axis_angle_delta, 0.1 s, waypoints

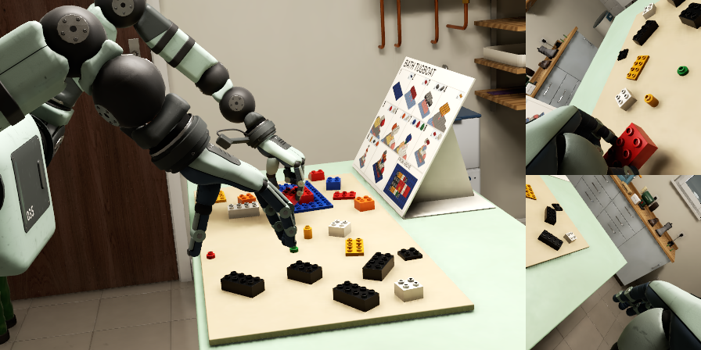R 464 -372 214, 0 0 -100, 98 21 0, 81, tips 13 -10 103, 18 89 104, 3 89 105, -11 90 102. L 540 236 72, 0 0 -100, -92 38 0, 15, tips 12 -19 104, 13 -57 105, 6 -37 56, -8 -34 50. Base. Camera 496 -1109 490, 0 96 -27, 100 -2 -8

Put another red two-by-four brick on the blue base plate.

right position: -0.1 0.0 0.0; rotation: 0.25 -0.53 -0.81 0.4
left position: 0.0 -0.1 -0.1; rotation: -0.26 -0.91 0.31 0.5; gripper: 0.0; thumb: 0.1 -0.7 -0.1; index: 0.0 0.9 -0.2; middle: 0.0 0.0 0.1; ring: 0.0 0.0 0.0
base: 0.0 0.0 0.0
